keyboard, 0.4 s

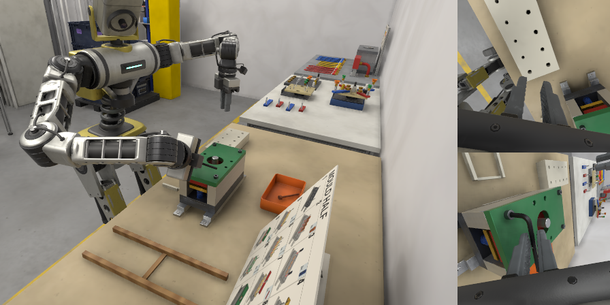R -59 420 715, 30 56 77, 21 -83 52, 11. L 11 384 1083, 0 100 0, 50 0 -87, 22. Base. Camera 1436, 3 47 88, 100 -6 0

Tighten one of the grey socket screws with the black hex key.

R> d16 f3 s3 k21 q1 j8
